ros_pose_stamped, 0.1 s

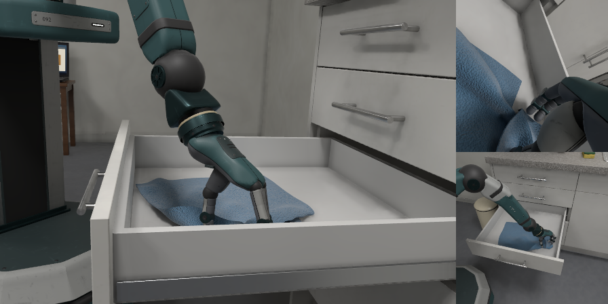R 705 -125 498, 0 -16 -99, 100 1 0, 52, tips 15 13 125, 21 80 125, 4 81 125. Camera 972 -556 738, -53 82 -23, 83 55 5
pose: {position: {x: 0.7049, y: -0.1251, z: 0.4983}, orientation: {x: 0.700, y: 0.709, z: -0.058, w: 0.057}}
gripper: {position: 0.0524}
thumb: {thumb_x: 0.0151, thumb_y: 0.0130, thumb_z: 0.1246}
index: {index_x: 0.0214, index_y: 0.0803, index_z: 0.1254}
middle: {middle_x: 0.0039, middle_y: 0.0806, middle_z: 0.1255}

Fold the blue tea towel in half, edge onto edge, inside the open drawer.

pose: {position: {x: 0.7008, y: -0.1261, z: 0.5001}, orientation: {x: 0.703, y: 0.706, z: -0.059, w: 0.056}}
thumb: {thumb_x: 0.0152, thumb_y: 0.0131, thumb_z: 0.1247}
index: {index_x: 0.0213, index_y: 0.0804, index_z: 0.1253}
middle: {middle_x: 0.0038, middle_y: 0.0807, middle_z: 0.1254}
